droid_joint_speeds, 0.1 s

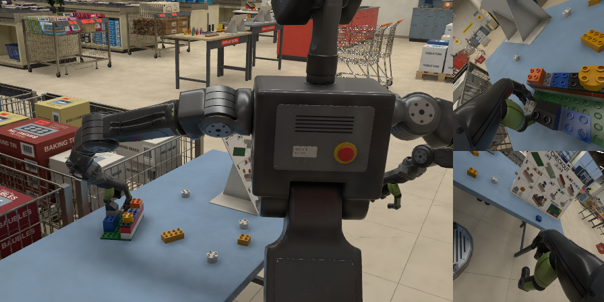R joints -28 74 -3 128 65 -39 -9, 310 -276 102, 0 0 -100, 71 71 0, 26, tips 16 18 106, 16 76 108, 6 43 74, -10 40 67, -21 39 60. L joints 38 73 -74 51 148 -57 -104, 374 559 26, 0 -2 -100, -66 75 -2, 23, tips 15 -28 124, 24 -67 125, 5 -66 125, -10 -43 56, -22 -41 51. Torso joints 468. Base. Camera -972 184 748, 94 2 -35, 2 -100 2

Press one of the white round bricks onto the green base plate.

[-0.01, 0.00, 0.01, 0.00, 0.01, 0.01, -0.01, 0.72, 0.000, 0.000, 0.000, 0.000, 0.000, 0.000, 0.000, 0.000, 0.000, 0.000, 0.000, 0.000, 0.000, 0.000, 0.000, 0.03, 0.02, 0.00, 0.06, -0.03, 0.02, 0.05, 0.79, -0.010, 0.091, 0.020, 0.002, -0.050, 0.010, 0.000, -0.051, 0.010, 0.000, 0.000, 0.000, 0.000, 0.000, 0.000, 0.000, 0.000, 0.000, 0.00]
